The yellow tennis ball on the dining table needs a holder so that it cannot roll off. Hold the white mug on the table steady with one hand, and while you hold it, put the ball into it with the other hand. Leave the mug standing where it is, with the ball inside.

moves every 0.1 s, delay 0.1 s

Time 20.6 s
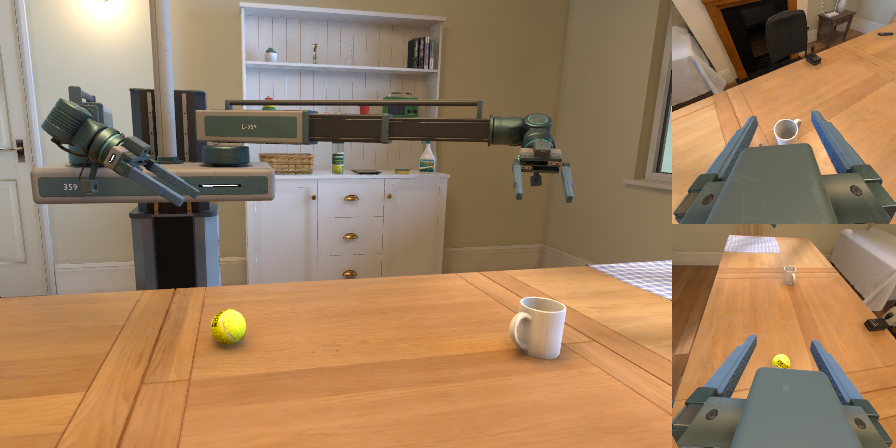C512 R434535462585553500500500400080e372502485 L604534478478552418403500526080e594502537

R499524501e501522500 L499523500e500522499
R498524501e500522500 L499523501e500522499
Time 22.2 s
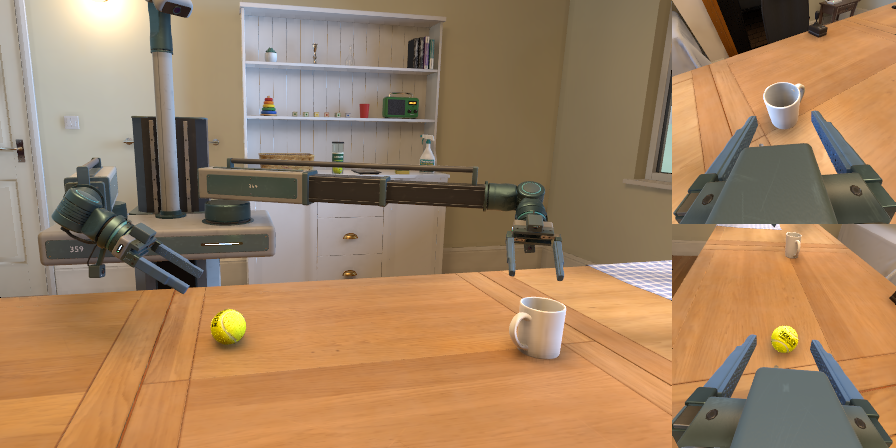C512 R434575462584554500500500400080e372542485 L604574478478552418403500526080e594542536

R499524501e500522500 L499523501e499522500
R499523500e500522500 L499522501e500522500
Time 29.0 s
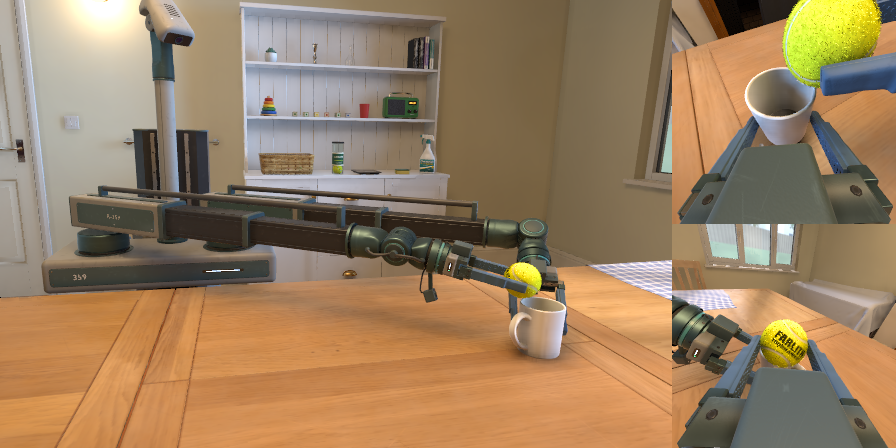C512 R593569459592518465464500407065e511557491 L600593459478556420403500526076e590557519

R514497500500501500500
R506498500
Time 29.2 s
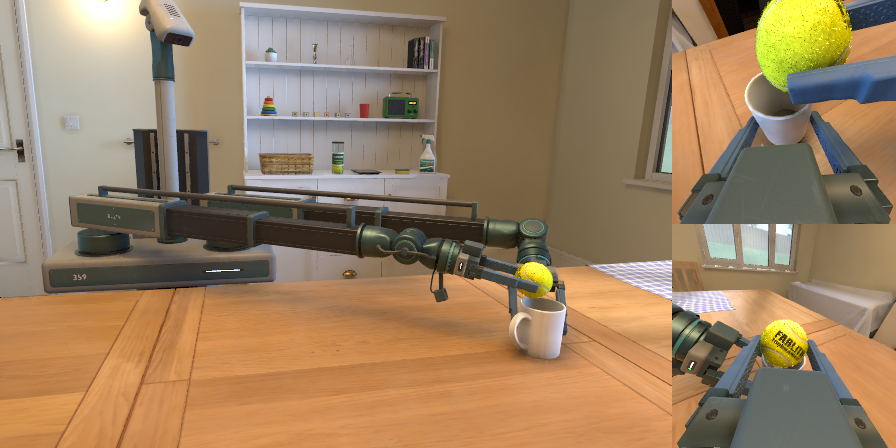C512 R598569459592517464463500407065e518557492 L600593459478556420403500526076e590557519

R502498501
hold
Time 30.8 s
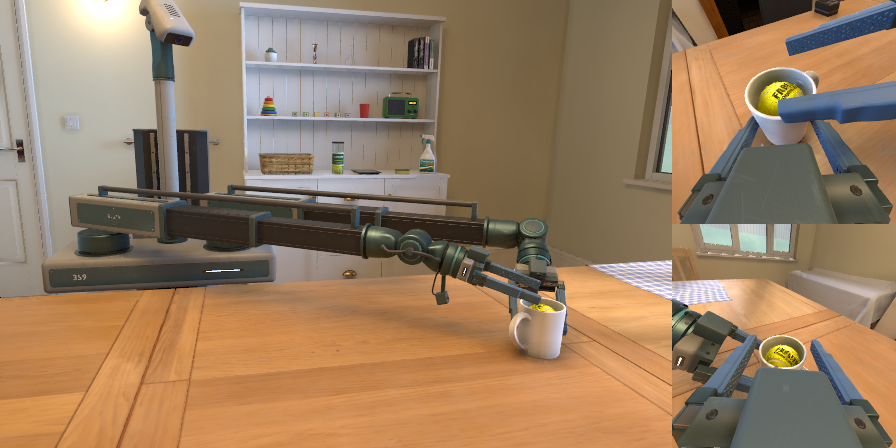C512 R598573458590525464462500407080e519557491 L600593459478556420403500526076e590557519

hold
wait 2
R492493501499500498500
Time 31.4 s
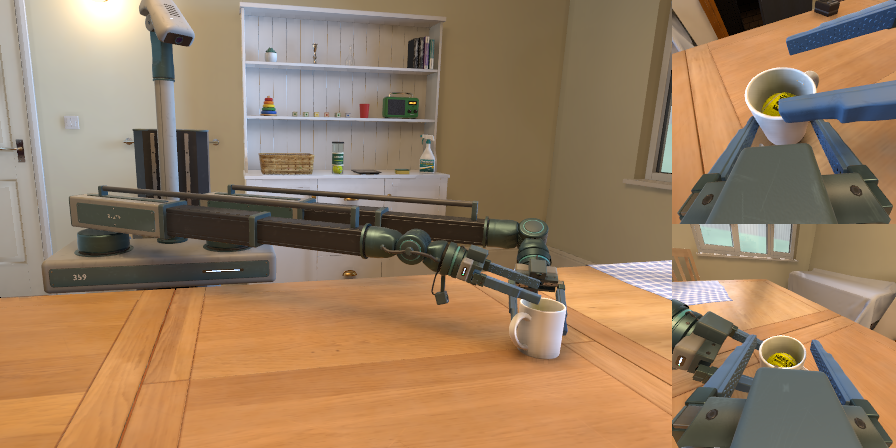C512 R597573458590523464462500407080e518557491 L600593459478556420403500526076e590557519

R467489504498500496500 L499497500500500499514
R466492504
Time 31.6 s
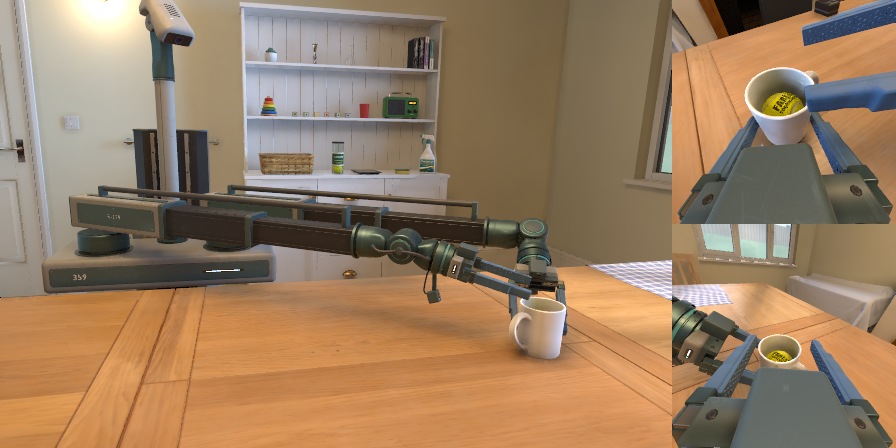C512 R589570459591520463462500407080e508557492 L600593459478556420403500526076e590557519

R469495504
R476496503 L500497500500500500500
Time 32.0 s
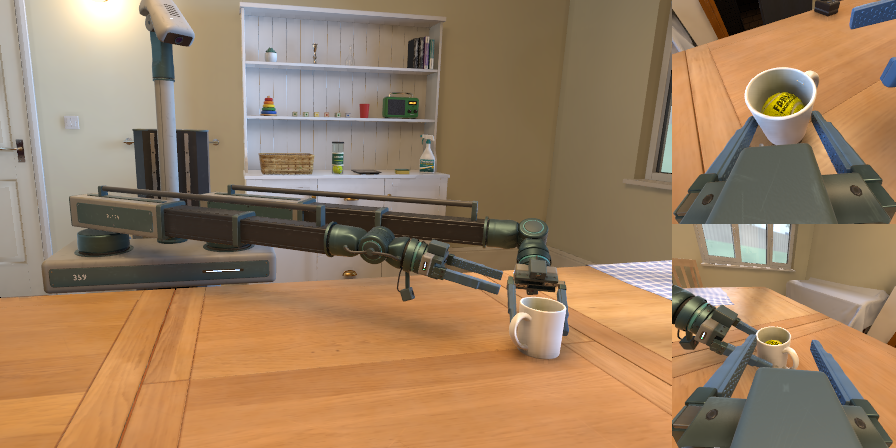C512 R578569460591518463462500407080e499557494 L600593459478556420403500526080e590557519

hold
hold
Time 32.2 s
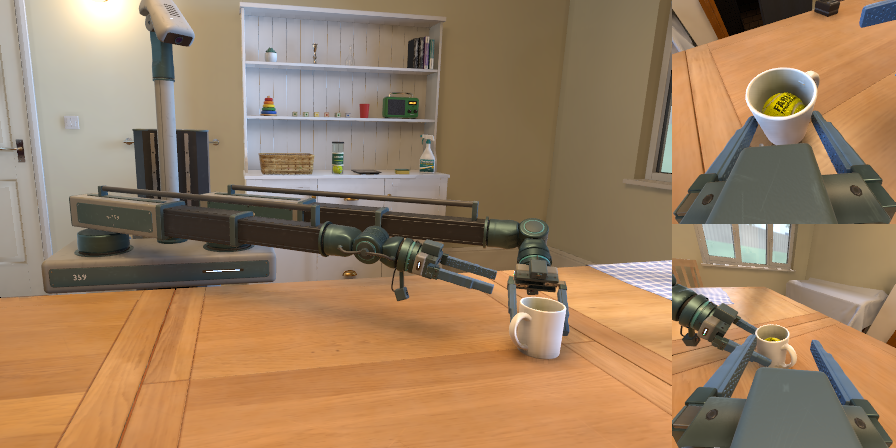C512 R576569460591518463462500407080e497557494 L600593459478556420403500526080e590557519

R499497500500500500500
hold
hold
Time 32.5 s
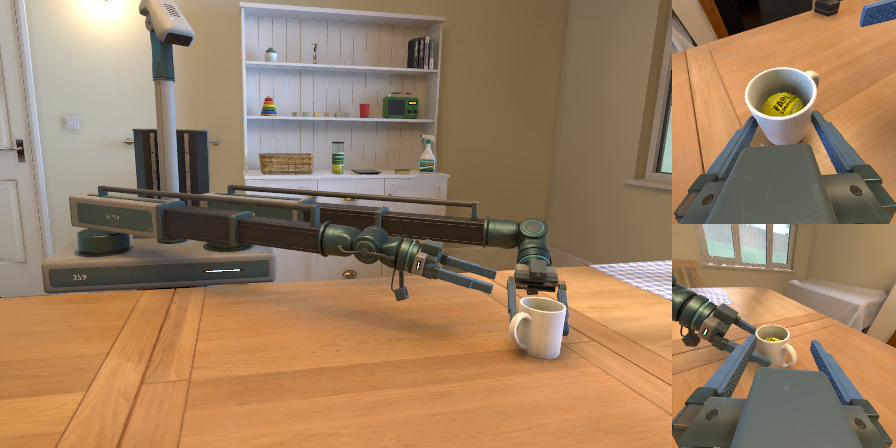C512 R576569460591518463462500407080e497557494 L600593459478556420403500526080e590557519

hold
R499498501
R499496501 L499495501
R499491501e501494501 L499491501e501494500
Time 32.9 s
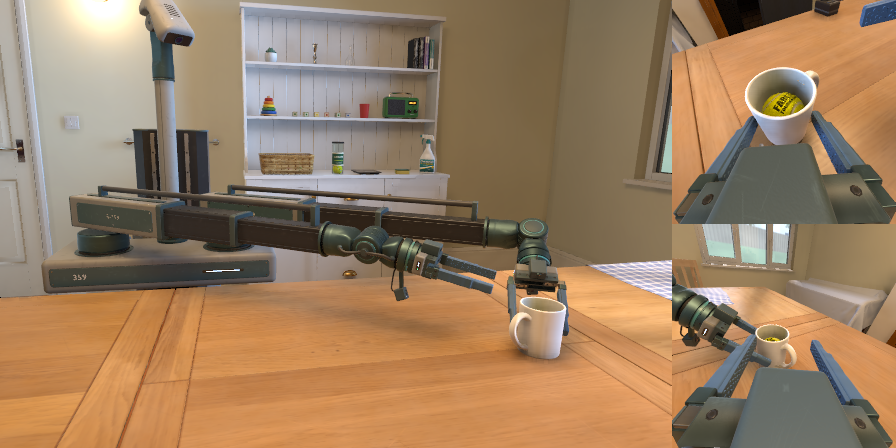C512 R576569460591518463462500407080e497557494 L600593459478556420403500526080e590557519

R499484501e501487500 L499484501e501487500
R499478501e501481500 L499477501e501481500
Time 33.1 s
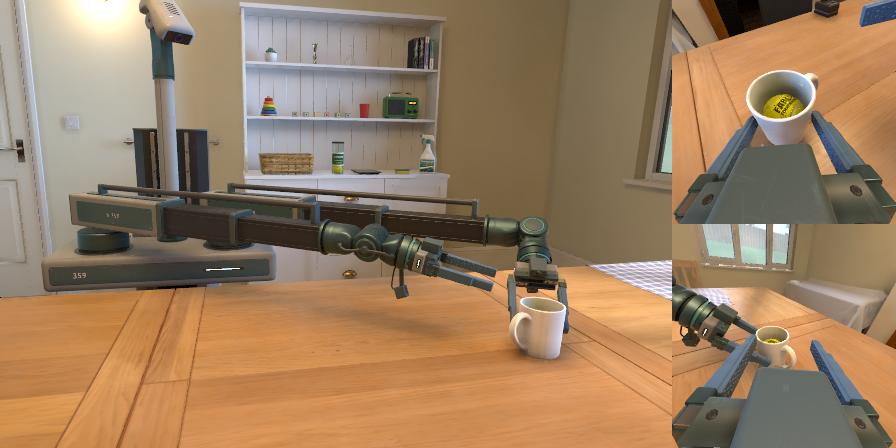C512 R576566460591518463462500407080e497555494 L600590459478556420403500526080e590555519

R499472501e501478500 L499471501e501478501
R499468500e500478501 L499467500e501478502
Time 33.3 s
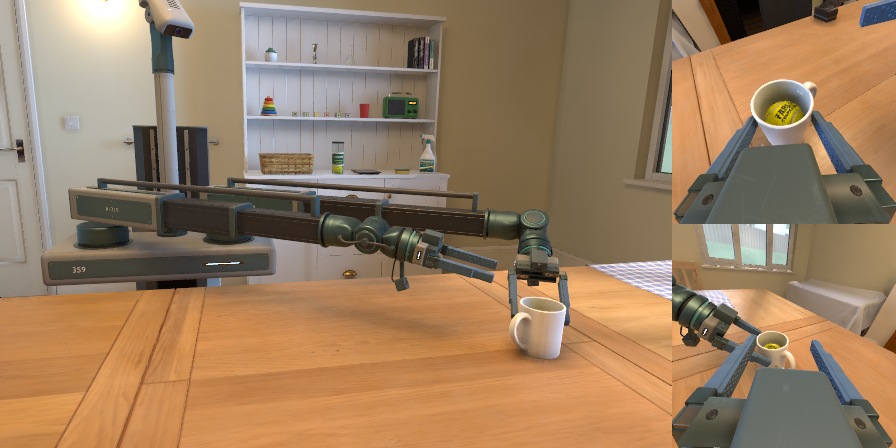C512 R576561460591518463462500407080e497550494 L600585459478555420403500526080e590550519

R499469500e500478500 L499469500e501478502
R499472500e501478500 L499472501e501478501
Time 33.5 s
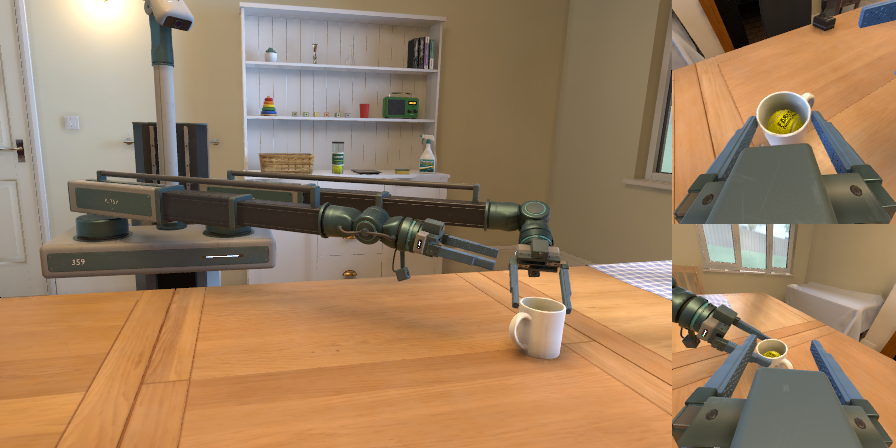C512 R576555460591516463462500407080e497545494 L600579459478554419403500526080e590545519

R498473501e501478501 L499472501e501478501
R498473501e501478501 L499472501e501478501
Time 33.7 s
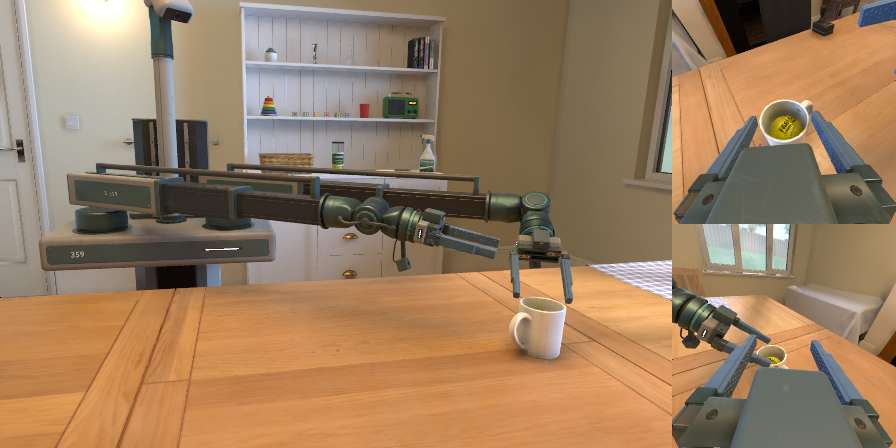C512 R576550460591516463462500407080e497540494 L600574459478554419403500526080e590540519

R499473501e501478500 L499472501e501478500
R499472501e501478500 L499472501e501478500
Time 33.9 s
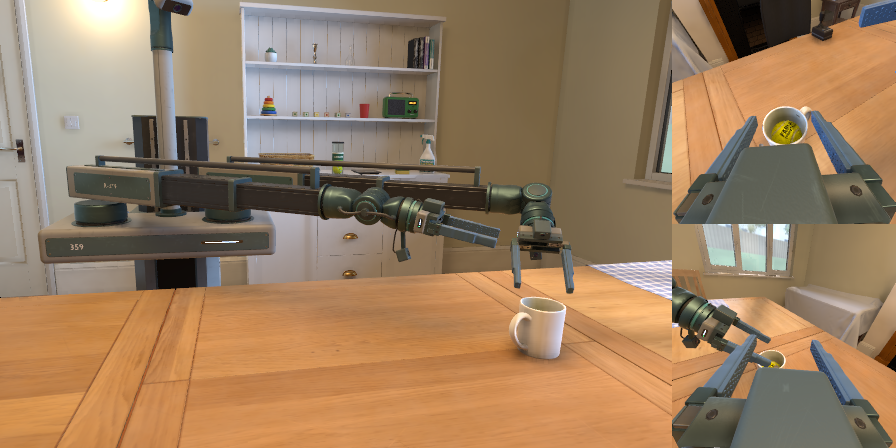C512 R576545460591516463462500407080e497535494 L600569459478554419403500526080e590535519

R499473501e501478500 L499473500e501478500
R499474501e501478500 L499473500e501478500
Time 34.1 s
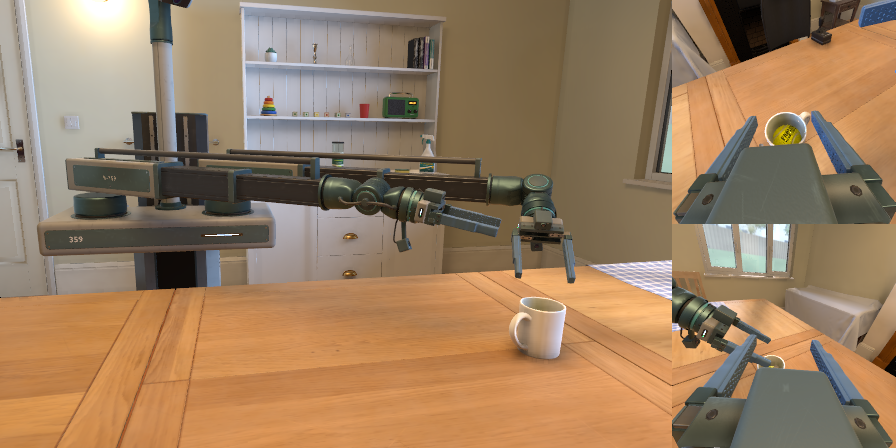C512 R576540460591516463462500407080e497530494 L600564459478554419403500526080e590530519

R499477500e502478500 L499476501e501478499
R499483500e502482500 L499482501e500482499
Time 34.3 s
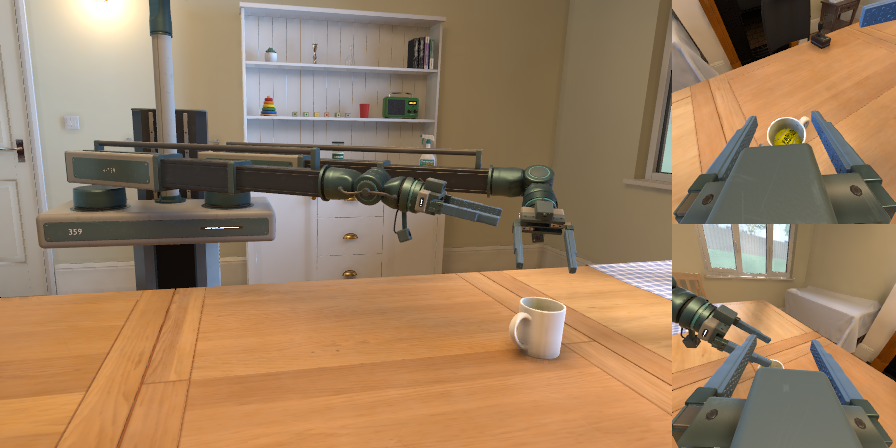C512 R576536460591517463462500407080e497525494 L600560459478555420403500526080e590525519

R499490500e501491500 L499490500e500491499
R499496501 L499496500
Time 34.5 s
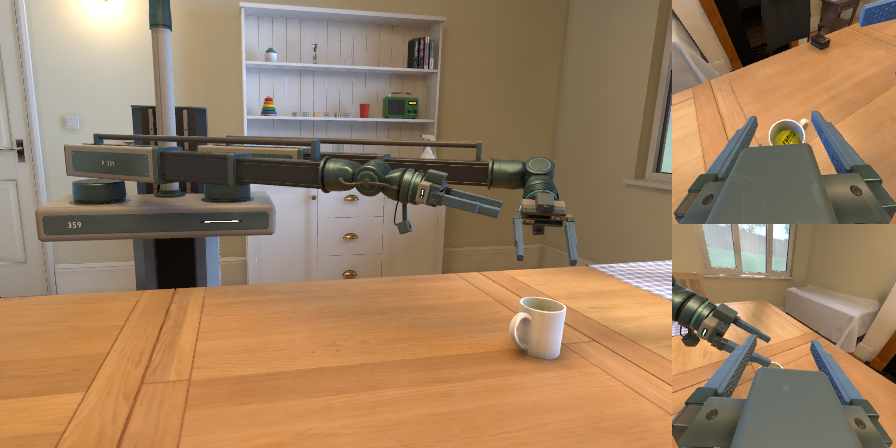C512 R576534460591518463462500407080e497522494 L600558459478556420403500526080e590522519

hold
hold
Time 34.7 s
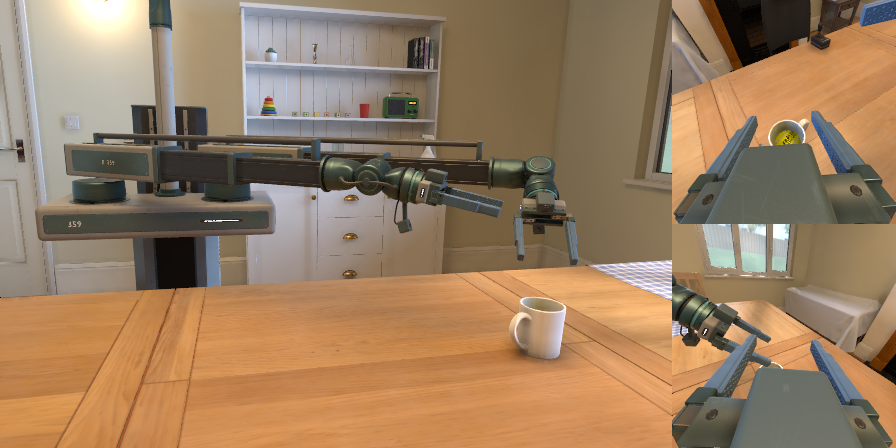C512 R576534460591518463462500407080e497522494 L600558459478556420403500526080e590522519

hold
hold
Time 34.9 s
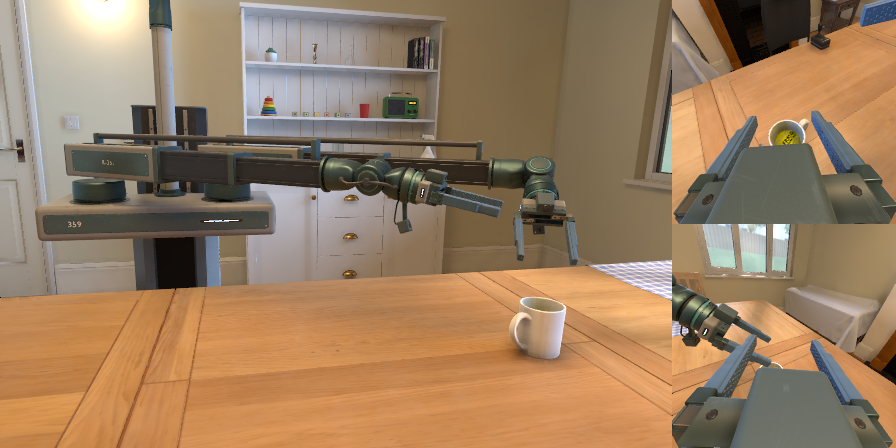C512 R576534460591518463462500407080e497522494 L600558459478556420403500526080e590522519

hold
hold
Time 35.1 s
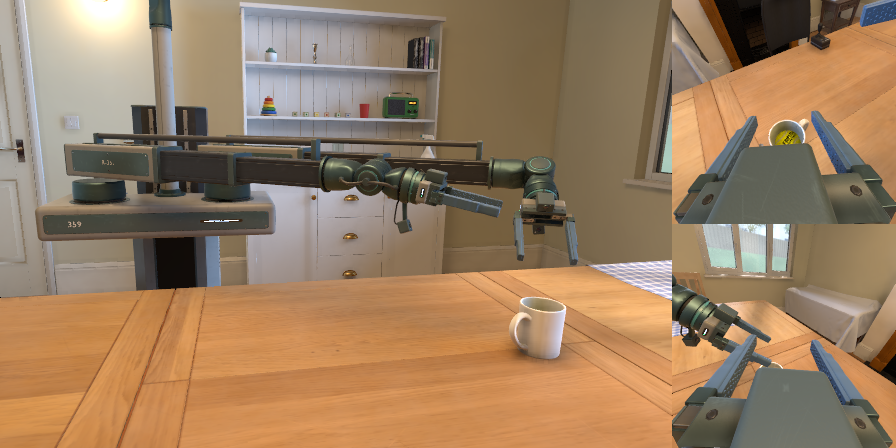C512 R576534460591518463462500407080e497522494 L600558459478556420403500526080e590522519

hold
hold
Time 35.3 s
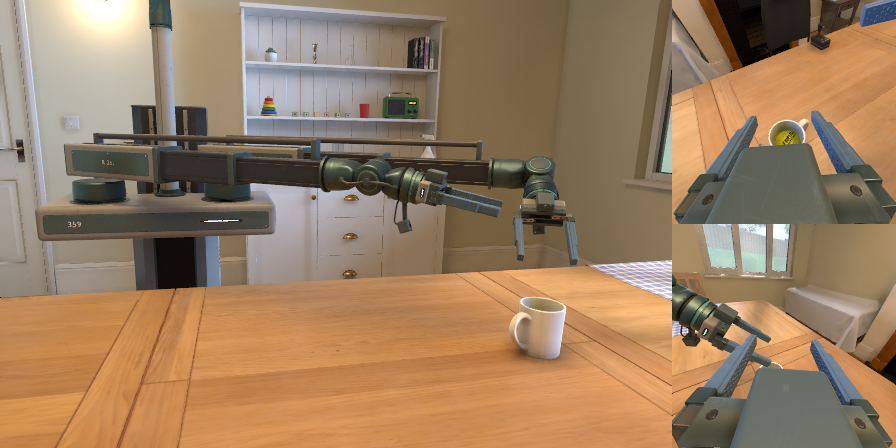C512 R576534460591518463462500407080e497522494 L600558459478556420403500526080e590522519

hold
hold
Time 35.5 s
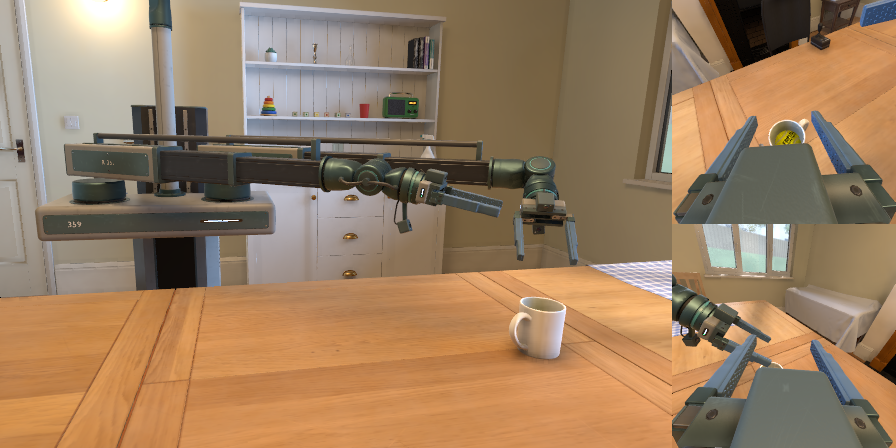C512 R576534460591518463462500407080e497522494 L600558459478556420403500526080e590522519

done
